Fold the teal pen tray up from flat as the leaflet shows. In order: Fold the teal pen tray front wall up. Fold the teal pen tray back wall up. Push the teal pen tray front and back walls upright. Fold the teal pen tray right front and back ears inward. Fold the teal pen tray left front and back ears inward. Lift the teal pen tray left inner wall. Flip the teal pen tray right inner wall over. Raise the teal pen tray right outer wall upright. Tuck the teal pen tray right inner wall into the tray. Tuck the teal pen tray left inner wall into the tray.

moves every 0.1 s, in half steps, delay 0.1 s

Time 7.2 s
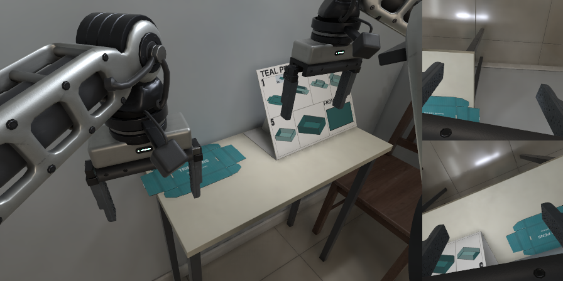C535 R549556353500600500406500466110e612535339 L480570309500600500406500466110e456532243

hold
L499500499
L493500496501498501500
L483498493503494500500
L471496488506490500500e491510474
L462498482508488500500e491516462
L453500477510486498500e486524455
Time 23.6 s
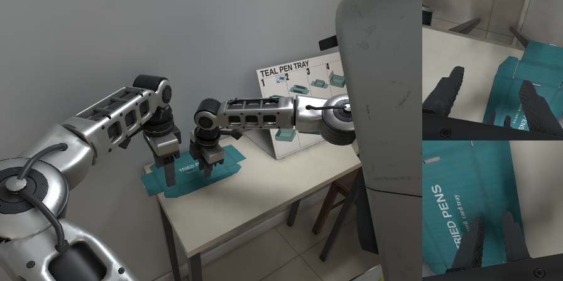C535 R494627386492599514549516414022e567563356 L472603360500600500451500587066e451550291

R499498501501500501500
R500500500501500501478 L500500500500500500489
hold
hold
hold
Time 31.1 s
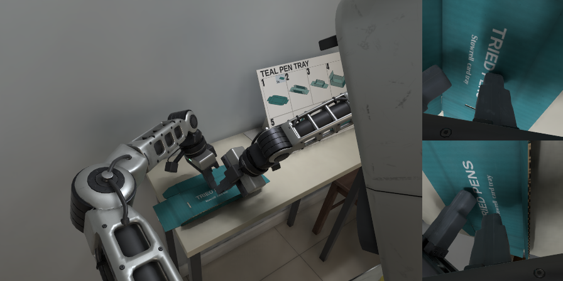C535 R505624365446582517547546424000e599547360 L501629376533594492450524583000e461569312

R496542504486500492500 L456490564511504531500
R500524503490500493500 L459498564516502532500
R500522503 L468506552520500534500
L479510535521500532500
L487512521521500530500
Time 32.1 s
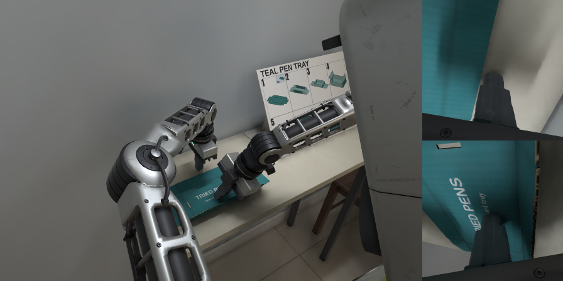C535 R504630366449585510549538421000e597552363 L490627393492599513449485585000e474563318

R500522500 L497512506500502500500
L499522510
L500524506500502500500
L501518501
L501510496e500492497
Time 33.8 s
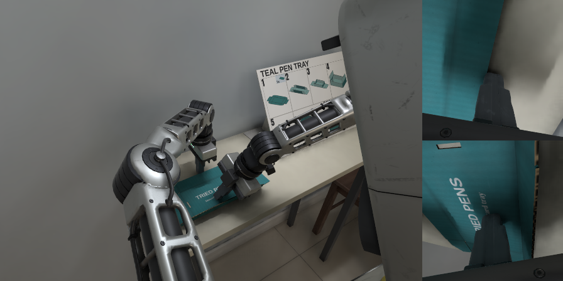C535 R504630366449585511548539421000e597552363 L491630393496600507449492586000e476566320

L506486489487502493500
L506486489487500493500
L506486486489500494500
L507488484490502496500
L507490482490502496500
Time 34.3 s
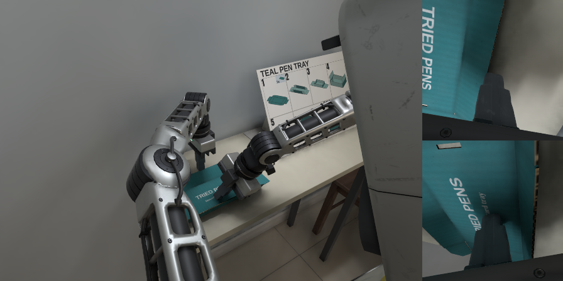C535 R504630366449585511548539421000e596552363 L492626391502600497449503586000e479568322

L508494480490500496500
L510496479489500494500
L511502477487502493500
L513506476487502493500
L513506479489500494500
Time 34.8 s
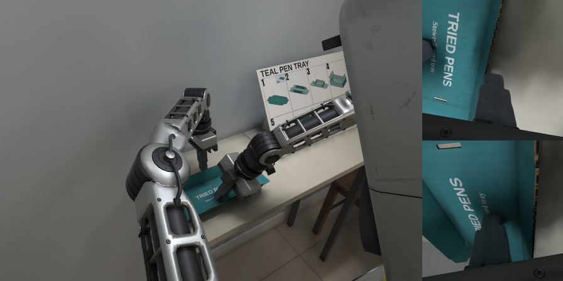C535 R504630366449585511548539422000e596552363 L494623387506599490450512586000e479567321

L511506483490500496500
hold
L501506496
L501506499499500499500
L500504500
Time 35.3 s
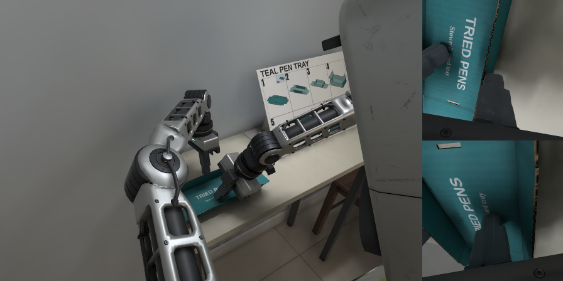C535 R504630366449585511548539422000e596552363 L496623383509598484450518585000e478568321

L499502499499500499500
L494490492497500497500
L486476483497500497500e483478486
L474474472501498493500e455470469
L466486463506496486540e428476454
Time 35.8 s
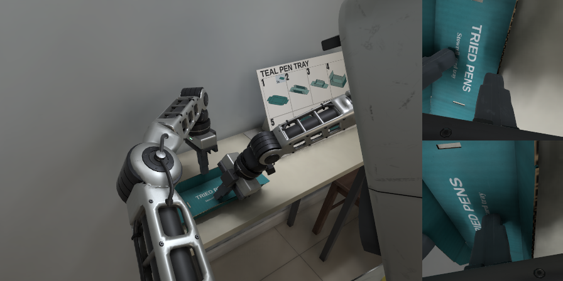C535 R504630366449585511548539421000e597552363 L495620380511598483451520585000e476566320

L464496465507496482500
L472504469506498483540
L479512476501498490540
L484516485500500497540
L491520492500500500529
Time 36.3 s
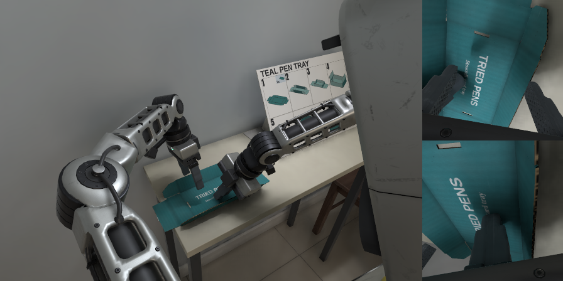C535 R504630366449585511548539422000e596552363 L487620372523597488451522584092e459563309

L500522492
L511512477
L521498462
L527494453503500500500e477476466
L528504452507500504500e479474462
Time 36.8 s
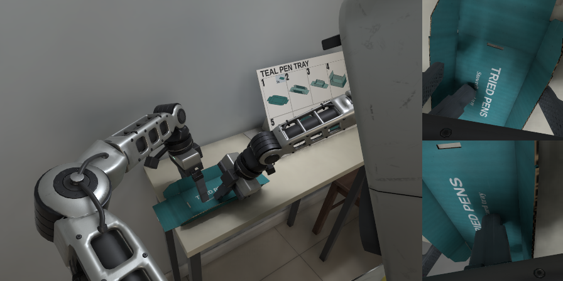C535 R504630366449585511548539422000e596552363 L490622365523597489451521584110e455563304

L518512467516500510500e481478465
R500518500497502497500 L507516487523500514500
R497498506497504492500 L496520507520500514500
R496476513496508487500 L489526520510500513500
R509456523494508480500 L487530524500500511500
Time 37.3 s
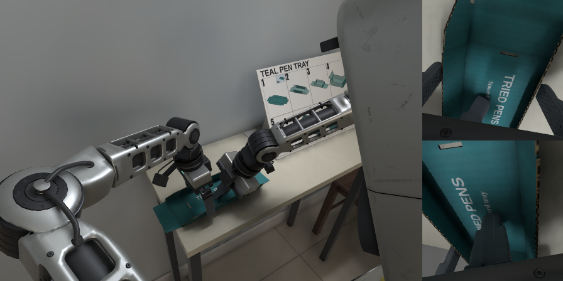C535 R503629367453588510548535420000e596552363 L492626361512599505449502586110e450557296

R530448527493506473514 L489530520494500514500
R551456539491506469510e506484494 L492526511492500514500
R565472551491506466531 L496520504493500513490
R571488553490504465500 L499512501
R570500552490504465540 L497508500
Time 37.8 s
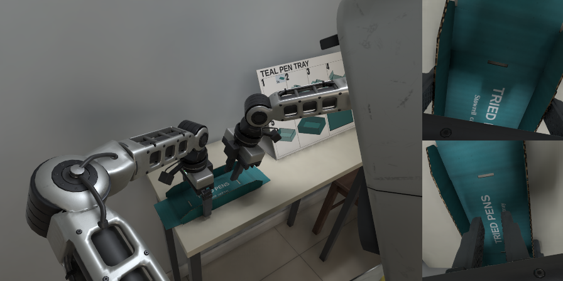C535 R515618377478597505550516415037e597550362 L490631364500600501449500586103e455558303

R554508545487502465540 L497508500499500501500
R536514535487500468540e460518500
R517512520491500480524e469510497
hold
hold
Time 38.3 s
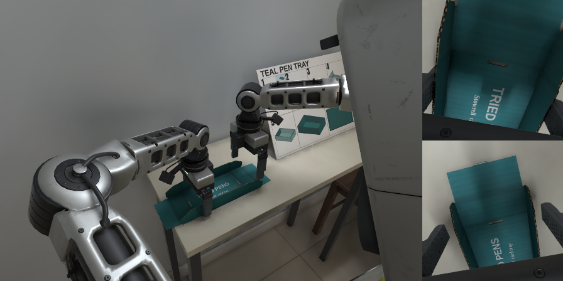C535 R526619386503600495551494414110e591554363 L490631364500600500449500586103e456558303

hold
hold
R499510507493500496500
R500518511487498493500
R503518503
R506514491
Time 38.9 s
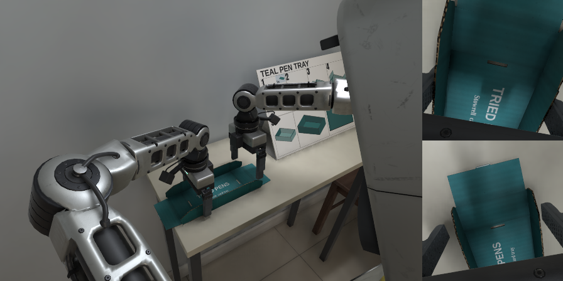C535 R526622387506599490551488415110e588557363 L490631364500600500449500586103e456558303

R503518494507500504500
R500528500514500508500
R499532501514500508500
R497532503510500507500
R496520501
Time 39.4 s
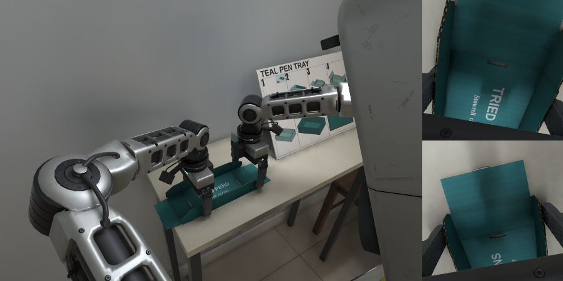C535 R527628386501600498552498414110e592557364 L490631364500600500449500586103e456558303

R493506499501500501466
R489500494
R486500492500500500460e484492493
R482500490500500500464e480492492
R477500486500500500460e480500494
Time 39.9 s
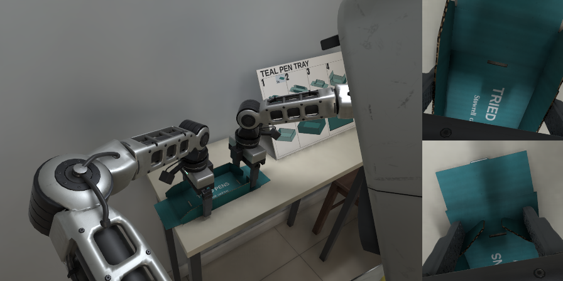C535 R524630385500600500552500414055e591557364 L490631364500600500449500586103e456558303

R476500485500500500476
R474500483
R473500485
R474500486500500500524
R483500492
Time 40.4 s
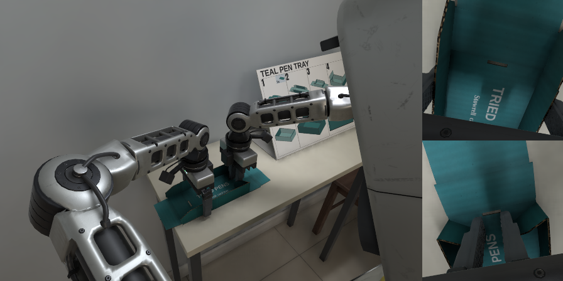C535 R517630381500600500552500414022e586557363 L490631364500600500449500586103e456558303

R492502497500500500531
R499502501
R507504507500500500490 L500508500500502500500
R518504513500500500490
R527502518499500499490
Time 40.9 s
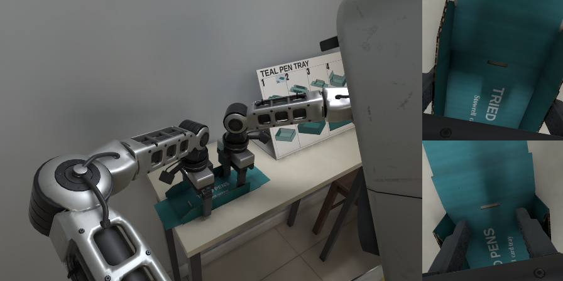C535 R517630381500600500552500414055e584558362 L490631364500600500449500586103e456558303

R531500520500500500466e525494506
R531500520500500500505e527492504
R524500515e520494503
R516500510500500500540
R507500504500500500540
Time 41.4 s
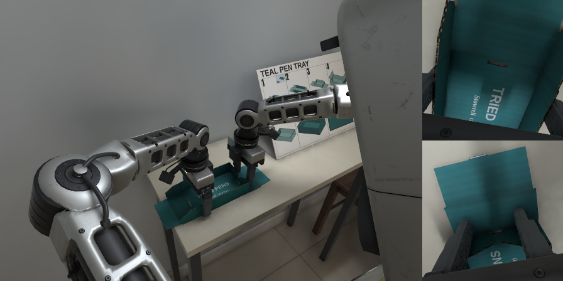C535 R524630385500600500552500414064e590557364 L490631364500600500449500586103e456558303

R501500501500500500540
R499502501499500499520
hold
R500500500500500500500
R500500500
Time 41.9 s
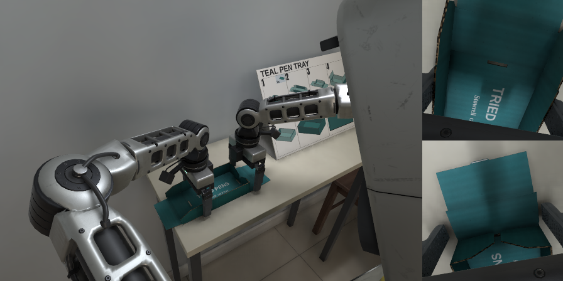C535 R525630385500600500552499414110e591557364 L490631364500600500449500586103e456558303

hold
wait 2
R487504490500502500500
R470508479
R453506471
R446504469
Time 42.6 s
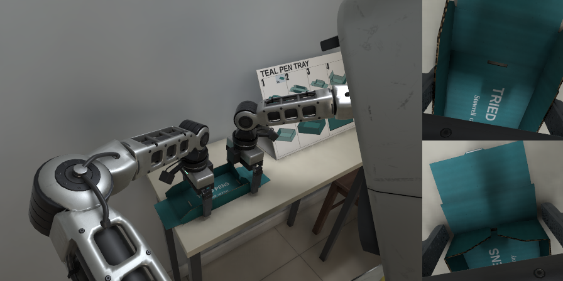C535 R522630383500600500551500414110e589557364 L490631364500600500449500586103e456558303

R463508480
R487512493500500500490 L500506500500500500514
R497510500 L499504501
L497502500
R500508500 L477498492
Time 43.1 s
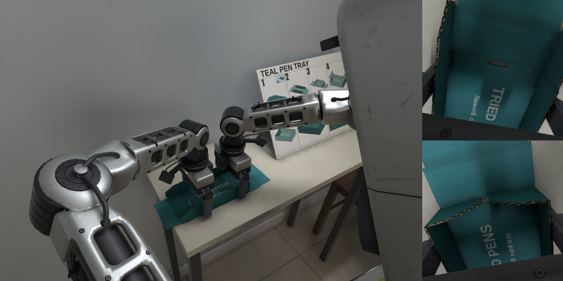C535 R514631379500600500551500414103e582559362 L490631364500600500449500586110e456558303

L456494479e474492469
L446492472e469492461
L449494475e472498463
L472498486
L497500497500500500466
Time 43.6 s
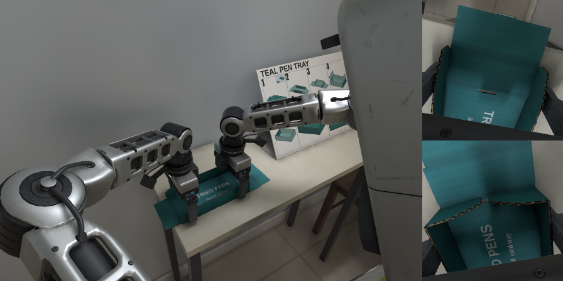C535 R514631379500600500551500414103e582559362 L479630359500600500449500586110e450557296

L511500506
L514500508500500500460
L518500510500502500490
L520500511500500500464
L524500515
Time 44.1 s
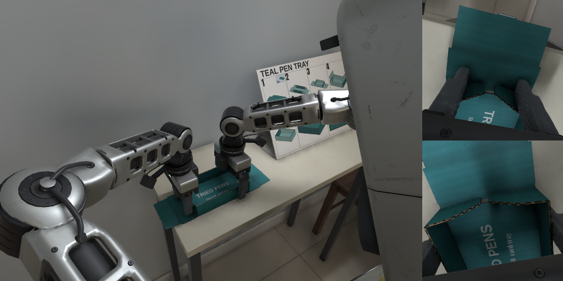C535 R514631379500600500551500414103e582559362 L481630360500600500450500586064e451557297

L528502520
L526502520
L523502514500502500524
L517500508
L510500504500500500540
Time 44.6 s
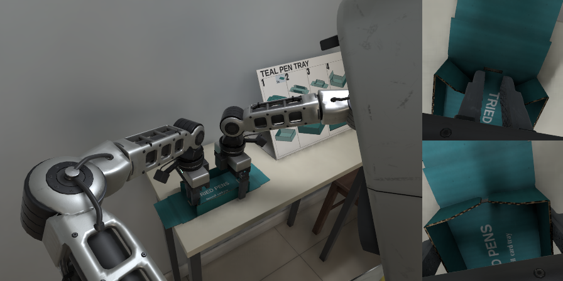C535 R514631379500600500551500414103e582559362 L488630364500600500450500586024e455558302

L500502500500498500524
L493504496500500500490e499496496
L480504489500500500490e490496487
L470504482500500500490e482498479
L466500480500500500490e477500475
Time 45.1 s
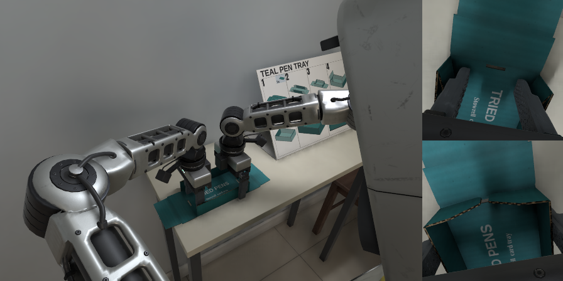C535 R514631379500600500551500414103e582559362 L487630363500600500450500586056e455557302

L465498479500494500479e477498472
L465494473500464500500e479492468
L466490466500434500500e481484462
L466488466499420499500e483482460
L463490466499418499503e476498459
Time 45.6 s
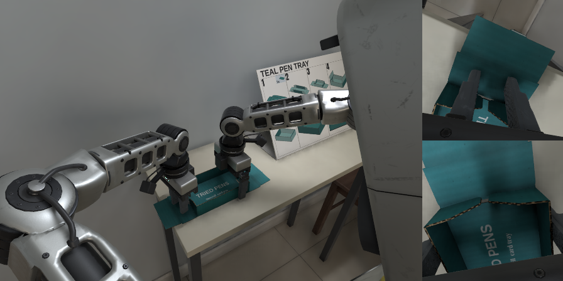C535 R514631379500600500551500414103e582559362 L478629356500600500429499571030e449555293

L463492466500418500500e473506459
L462494468500418500503e476508459
L463500469500416500500e476514462
L463506469497416500500e474522463
L463514469499418499500e479518465
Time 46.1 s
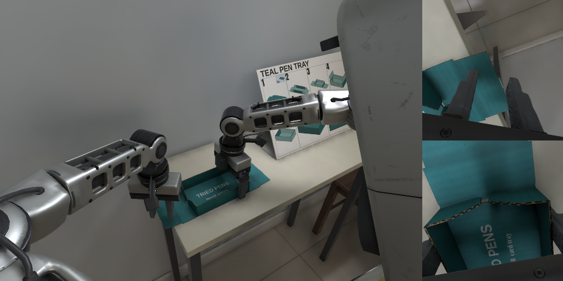C535 R514631379500600500551500414103e582559362 L468627347500600501400500500034e442557282

L466520469500424500504e477524463
L480514480500452500500e484522476
hold
hold
hold
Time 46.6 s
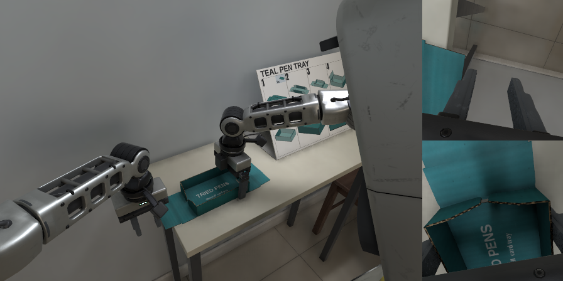C535 R514631379500600500551500414103e582559362 L461630341500600500414500450038e437562274

hold
R501508499497500506500e508498503 L503504503501500499500
R501506499494500509500 L509506506503500497500
R501506499496500507500 L513504507504500493500
L516498507506500489500
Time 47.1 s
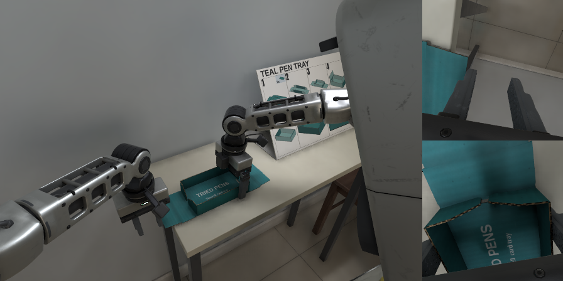C535 R514631379497600498551500414103e583558362 L462631342502600502414502450038e437562275

R500506497500500500500 L514488508510500484500
R499508499 L517478511511500480500
R497508497501500499500 L523472514513500479500
R497508497501500496500 L527470515513500479500
R496508499501500496500 L535468521511500480500
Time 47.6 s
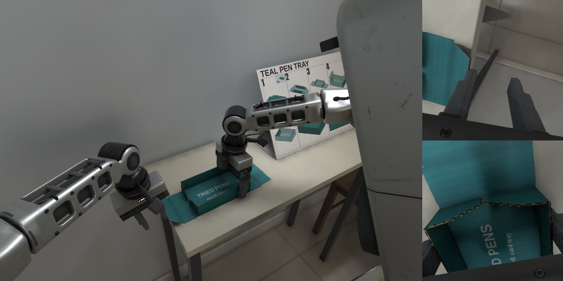C535 R515631379498600499551500414103e583559362 L466626344517598510416520450038e435564271

R497508497503500497500 L543466525510500484500
L547468529507500487500
R497508497500500500500 L548474534506500491500e513484530
L550484535504500496500e517480537
L550494532
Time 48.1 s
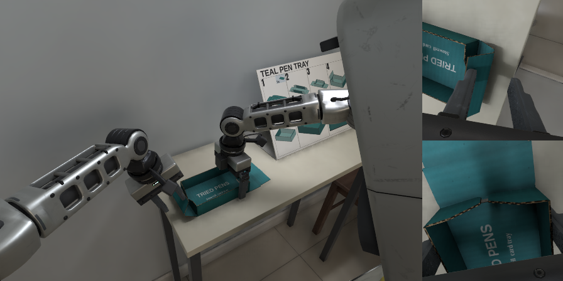C535 R514631379500600500550500414103e582558362 L479618352529594517419533452038e436563274

L543500528499500501500
L534500522494500509500
L514480508486500523500
L497456494480504534500
L496452496487518524500
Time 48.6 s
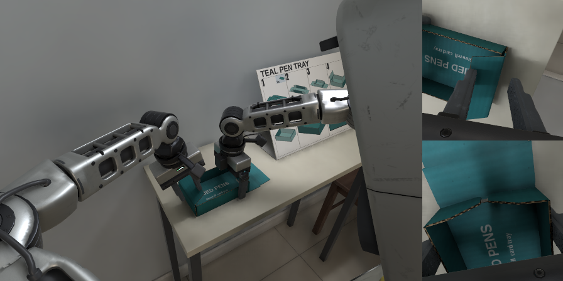C535 R514631379500600500551500414103e582558362 L487614356518598510415520451038e443557286

L501462504496538510512e521480518
L504478516500568506500e516498524
L509492523501594504540e517510537
L509506525501606504500e519518541
L507514524501610504531e519522541
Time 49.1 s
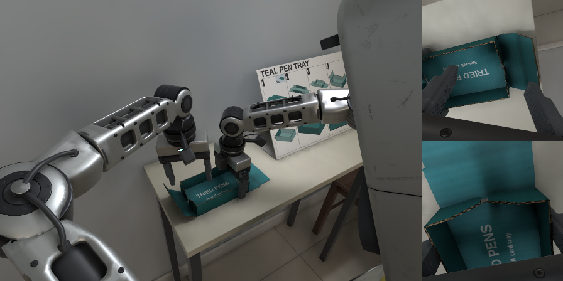C535 R514631379500600500551500414103e581558362 L488607359510600501401510507080e450553293

L509526523501608504500e517526540
L507536521503602506500e516526535
L506542517503582506500e510526527
L504542513500558503500e507522518
L503528508500530500500e504512510
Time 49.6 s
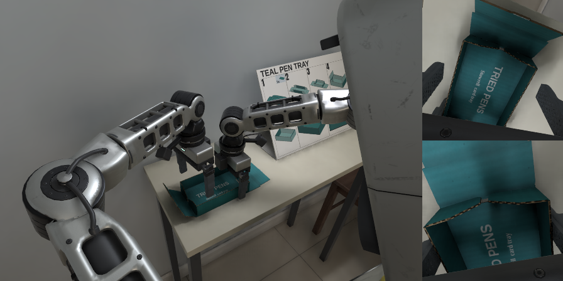C535 R514631379500600500551500414103e581558362 L490615365503600496443506582110e454560303

Le500506503
L500500500501500501500
hold
L500500500500500500500
hold
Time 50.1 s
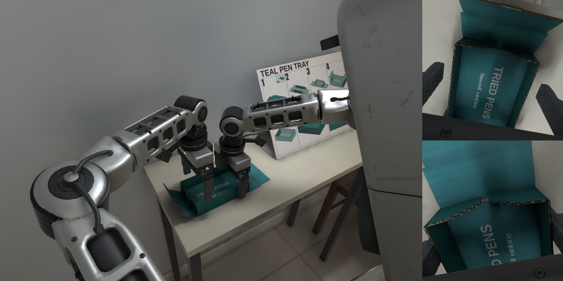C535 R514631379500600500551500414103e581558362 L490618365502600496450505586110e455561304

L499504501499500499500
L497516506493500496500
L499526507489498494500
L504524501491498494500
L507516493499500499500
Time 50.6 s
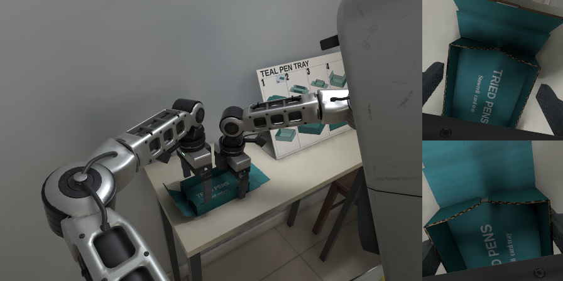C535 R514631379500600500551500414103e581558362 L490621366505599490449511585110e456564306

L504518493507500504500
L501526499514500508500
L500534503514500508500
L497538506511500506500
L496532504506500503500
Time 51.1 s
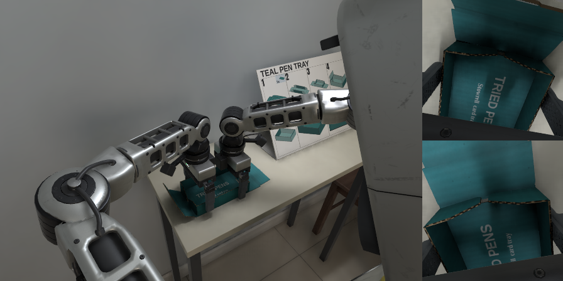C535 R514631379500600500551500414103e581558362 L491628365501600499449502586110e454565305

R500508500500500500507 L496520501501500501490
R503504503 L499510499
R509500508
R527498518
R544494529
